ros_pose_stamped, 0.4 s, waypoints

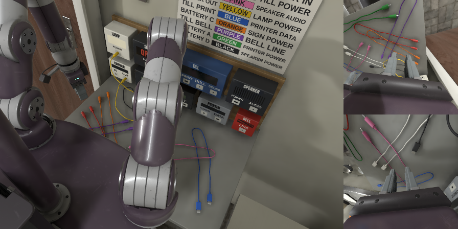R 407 -63 100, -24 -19 -95, 96 12 -27, 26. L 303 250 193, 4 -8 -100, 45 89 -6, 25. Base. Camera -130 -312 896, 57 26 -78, 48 -87 6
right_pose: {position: {x: 0.4067, y: -0.0635, z: 0.1001}, orientation: {x: -0.644, y: -0.749, z: 0.154, w: 0.027}}
right_gripper: {position: 0.0260}
left_pose: {position: {x: 0.3028, y: 0.2504, z: 0.1925}, orientation: {x: 0.230, y: 0.972, z: -0.037, w: 0.027}}
left_gripper: {position: 0.0247}
base: {forward: 0.0000, left: 0.0000, turn_left: 0.000}

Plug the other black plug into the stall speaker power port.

right_pose: {position: {x: 0.4329, y: -0.0255, z: 0.0755}, orientation: {x: -0.781, y: -0.597, z: 0.169, w: -0.068}}
left_pose: {position: {x: 0.2716, y: 0.2889, z: 0.2058}, orientation: {x: 0.218, y: 0.973, z: -0.016, w: 0.068}}
base: {forward: 0.0002, left: 0.0000, turn_left: 0.000}
